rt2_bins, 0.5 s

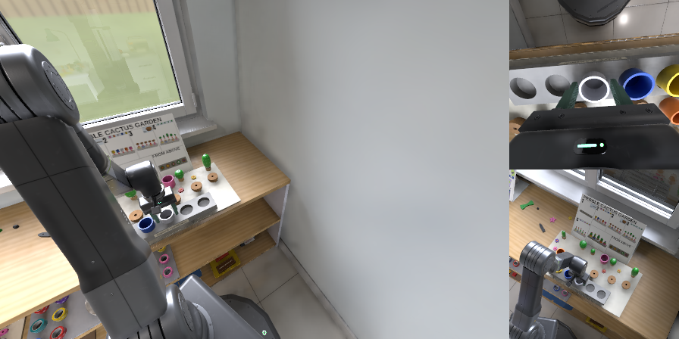R 404 -206 60, 0 0 -100, 37 93 0, 61. Base. Camera -120 -68 702, 43 -59 -69, -81 -59 0

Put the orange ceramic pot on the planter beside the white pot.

0 128 128 143 128 128 128 114 128 128 128
